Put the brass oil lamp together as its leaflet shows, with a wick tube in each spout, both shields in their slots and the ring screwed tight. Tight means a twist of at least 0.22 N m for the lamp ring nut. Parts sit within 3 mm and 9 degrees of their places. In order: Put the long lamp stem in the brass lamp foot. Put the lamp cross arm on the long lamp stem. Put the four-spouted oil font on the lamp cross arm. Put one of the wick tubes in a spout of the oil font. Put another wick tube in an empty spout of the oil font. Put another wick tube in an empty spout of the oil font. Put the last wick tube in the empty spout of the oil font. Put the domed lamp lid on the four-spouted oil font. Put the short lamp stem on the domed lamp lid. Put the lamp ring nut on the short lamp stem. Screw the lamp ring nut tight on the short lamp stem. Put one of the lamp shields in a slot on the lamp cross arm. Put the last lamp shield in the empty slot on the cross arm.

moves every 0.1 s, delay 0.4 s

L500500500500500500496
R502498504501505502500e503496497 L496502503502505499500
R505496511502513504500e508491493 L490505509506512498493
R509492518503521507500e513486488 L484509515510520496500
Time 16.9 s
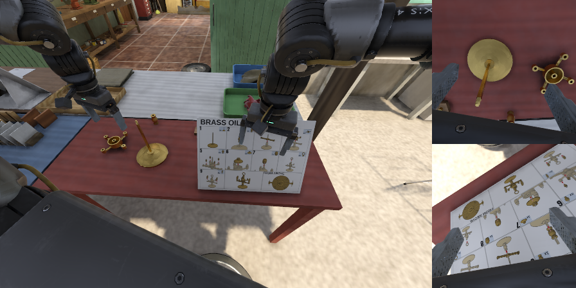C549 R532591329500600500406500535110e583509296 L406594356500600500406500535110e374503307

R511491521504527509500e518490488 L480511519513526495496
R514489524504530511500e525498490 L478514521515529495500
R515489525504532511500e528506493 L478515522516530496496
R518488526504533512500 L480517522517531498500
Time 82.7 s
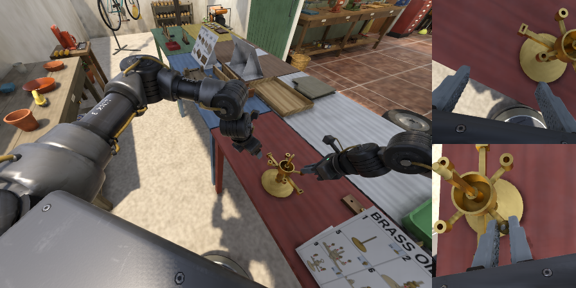C549 R586636338470587540581500559014e642557264 L533624354538587531563500422084e451551354

hold
hold
hold
hold
hold
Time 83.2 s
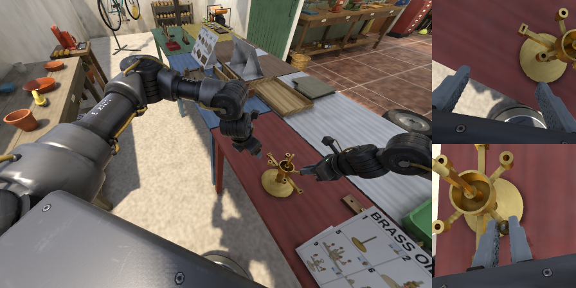C549 R585637338471587541581500559014e642558264 L533624354538587531563500422084e451551354

R501498500
R503490496
R508481490
R517480485
R526487481
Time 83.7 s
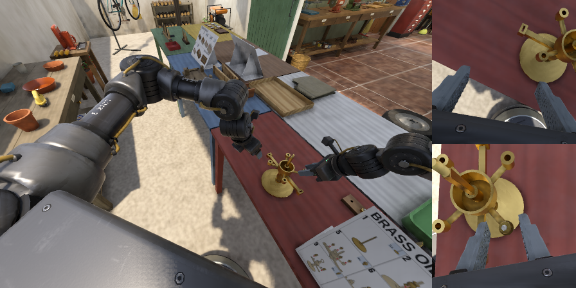C549 R585637338471587540581500559038e642558264 L533624354538587531563500422084e451551354

R537500479
R544512478
R550522477
R553527476e512508463
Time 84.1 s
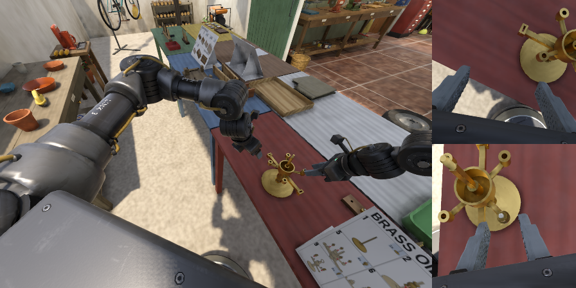C549 R590632334471587541581500559038e645554260 L533624354538587531562500422084e451551354

R555528476
R554526476
R554525476500499500500
R554525476
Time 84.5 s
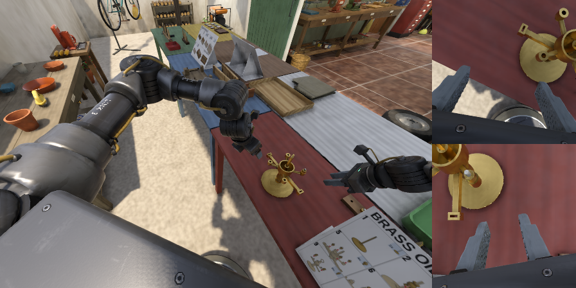C549 R607636326471587540581500559038e651556246 L533624354538587531562500422084e451551354

R555525476
R553525476
R547523478
R540521480
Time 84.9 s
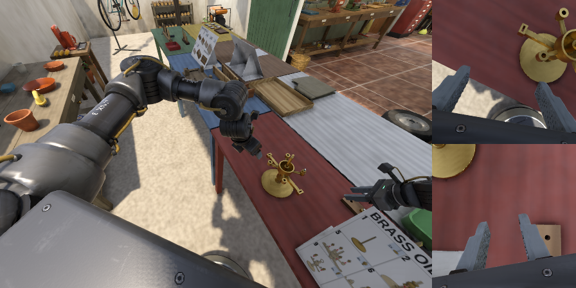C549 R628647317470586540580500560038e654559234 L533624354538587531563500422084e451552354

R524513488
R511505495
hold
hold
